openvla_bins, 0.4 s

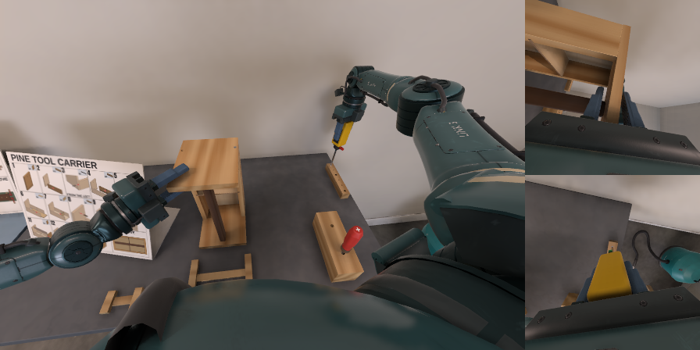R 309 -157 726, 0 71 70, 87 -35 35, 42. L -178 2 426, 64 -54 55, 0 -71 -70, 32. Base. Head -26 45. Camera 592, 0 -71 -70

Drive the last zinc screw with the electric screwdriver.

128 129 129 128 128 128 74 128 128 128 128 128 128 74 128 128 128 128 128
